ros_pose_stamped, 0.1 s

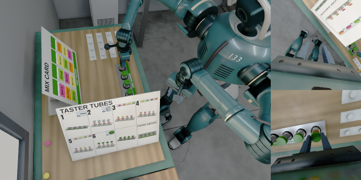R 365 -350 77, 0 0 -100, -26 -97 0, 32. L 324 30 244, 0 0 -100, 31 -95 0, 42. Base. Camera 721 231 945, -32 -39 -86, -85 52 9
right_pose: {position: {x: 0.3652, y: -0.3500, z: 0.0773}, orientation: {x: -0.992, y: 0.130, z: 0.000, w: 0.001}}
right_gripper: {position: 0.0315}
left_pose: {position: {x: 0.3244, y: 0.0296, z: 0.2438}, orientation: {x: -0.987, y: -0.158, z: -0.002, w: 0.000}}
left_gripper: {position: 0.0415}
base: {forward: 0.0000, left: 0.0000, turn_left: 0.000}

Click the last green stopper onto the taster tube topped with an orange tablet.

right_pose: {position: {x: 0.3662, y: -0.3502, z: 0.0713}, orientation: {x: -0.992, y: 0.129, z: 0.000, w: 0.001}}
right_gripper: {position: 0.0217}
left_pose: {position: {x: 0.3246, y: 0.0295, z: 0.2436}, orientation: {x: -0.987, y: -0.158, z: -0.002, w: 0.000}}
